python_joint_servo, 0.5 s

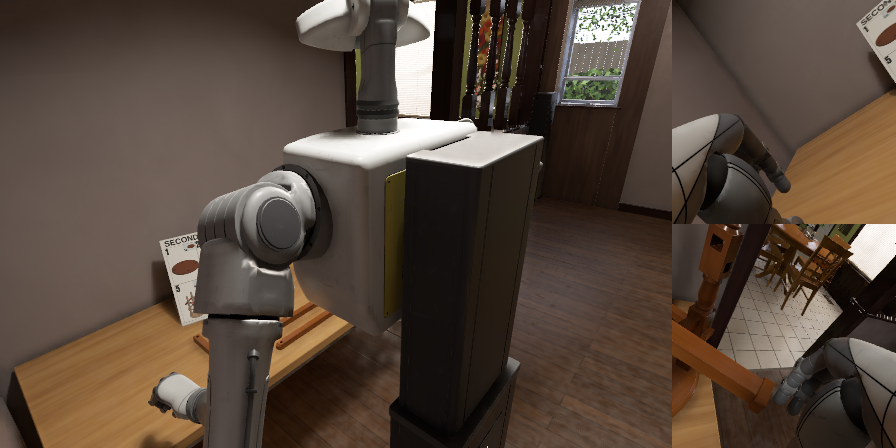R joints -14 71 27 82 58 -64 25, 408 -867 961, 4 4 -100, 72 -69 0, 43, tips 14 21 134, 25 81 135, 6 80 136, -12 82 132. L joints -22 31 -34 104 -74 -45 103, 423 285 703, 56 15 -82, -79 -21 -58, 13, tips 15 -30 134, 17 -72 135, 7 -47 80, -11 -43 71. Torso joints 730. Base. Camera -325 483 1411, 65 -66 -39, -73 -69 -4
right.servo_j([-0.250, 1.241, 0.475, 1.424, 1.007, -1.120, 0.445])
right.gripper.move(0.043)
right.move_thumb(0.014, 0.021, 0.134)
right.move_index(0.025, 0.081, 0.135)
right.move_middle(0.006, 0.080, 0.136)
right.move_ring(-0.012, 0.082, 0.132)
left.servo_j([-0.385, 0.533, -0.600, 1.809, -1.287, -0.779, 1.804])
left.gripper.move(0.013)
left.move_thumb(0.015, -0.030, 0.134)
left.move_index(0.017, -0.072, 0.135)
left.move_middle(0.007, -0.047, 0.080)
left.move_ring(-0.011, -0.043, 0.071)
torso.move(0.730)
base.move(0.000, 0.000, 0.000)

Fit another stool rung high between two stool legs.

right.servo_j([-0.281, 1.229, 0.498, 1.459, 1.000, -1.130, 0.457])
right.gripper.move(0.044)
left.servo_j([-0.385, 0.532, -0.600, 1.809, -1.286, -0.780, 1.802])
left.move_thumb(0.015, -0.029, 0.134)
left.move_index(0.017, -0.071, 0.135)
left.move_ring(-0.011, -0.044, 0.070)
